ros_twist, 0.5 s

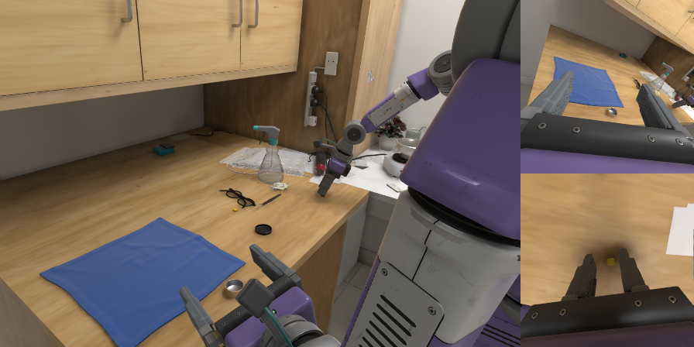R 560 -311 781, 32 12 -94, 36 -93 0, 36. L 365 412 980, 93 -36 -7, -33 -91 26, 94. Camera 134 676 1279, 53 -75 -40, -81 -59 4

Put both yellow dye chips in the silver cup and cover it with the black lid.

right_twist: {linear: {x: 0.007, y: -0.004, z: -0.021}, angular: {x: 0.00, y: 0.00, z: 0.00}}
right_gripper: {position: 0.036}
left_twist: {linear: {x: 0.000, y: 0.000, z: 0.000}, angular: {x: 0.00, y: 0.00, z: 0.00}}
left_gripper: {position: 0.094}
